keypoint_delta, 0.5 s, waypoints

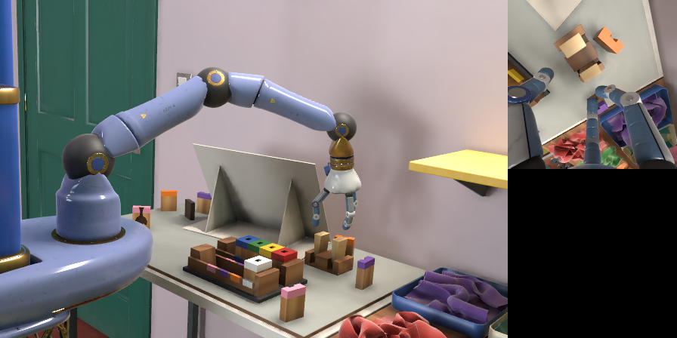R 254 426 1450, 12 99 10, 96 -9 -25, 49, tips 0 -70 147, 11 7 147, -11 7 146. Base. Camera 574, 1 20 98, 100 -6 0

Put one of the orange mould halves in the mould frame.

R542526563510499518513496498t500500499i499501501m500500500 B500500500
